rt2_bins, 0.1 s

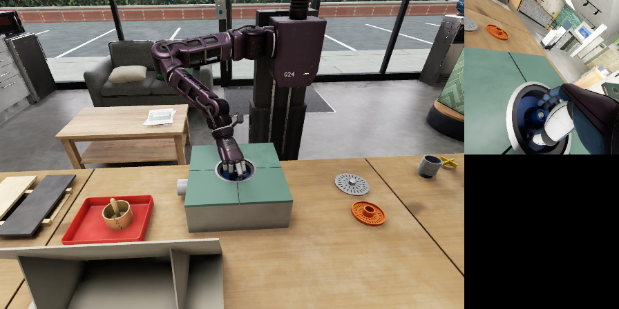R 433 -260 81, 0 0 -100, 93 37 0, 44, tips 13 11 104, 20 68 105, 6 67 105, -8 34 55, -18 33 50. Base. Camera 1027 -313 567, -82 6 -57, 8 100 -1

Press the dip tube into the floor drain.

0 128 128 128 128 128 128 116 128 128 128 128 128 128 128 128 128 128 128 128 128 128 128 128 128 128
